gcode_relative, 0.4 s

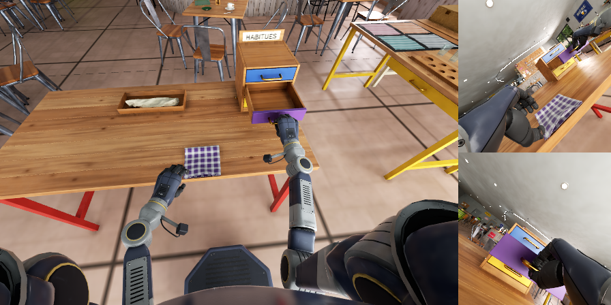R 614 -263 137, 85 -1 -53, 53 0 85, 0, tips 14 41 124, 18 52 126, 4 49 125, -12 55 121, -26 55 109. L 406 130 90, 59 -21 -78, -73 26 -63, 35, tips 15 -22 124, 21 -72 125, 4 -72 125, -13 -73 121, -28 -74 110. Base. Head -6 54. Camera 105 -8 661, 58 -6 -81, -10 -100 0

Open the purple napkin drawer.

T1 G91 G1 X-6.1 Y-0.2 Z-0.2
T1 M100 (thumb) -2.8 -11.8 6.9
T1 M100 (index) -0.5 10.1 4.4
T1 M100 (middle) -0.9 3.3 1.4
T1 M100 (little) -1.1 1.5 0.7
T2 G91 G1 X0.0 Y0.0 Z0.0 A0.0 B0.0 C0.0 S35.2
